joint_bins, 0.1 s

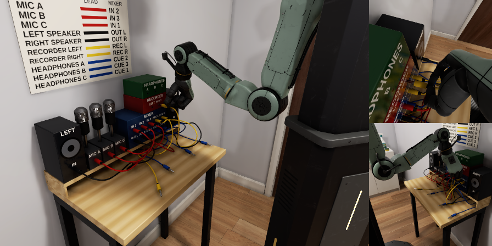R joints -36 3 113 -12 -100 100, 481 267 197, 6 55 -83, 49 -74 -46, 0, tips 21 45 130, 25 64 132, 8 54 76, -14 52 67. Torso joints 789. Base. Camera -464 469 539, 88 -25 -39, -27 -96 2

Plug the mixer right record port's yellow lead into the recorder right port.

127 129 126 126 129 129 0 128 128 128 128 128 128 128 128 128 128 128 128 128 128 128 128
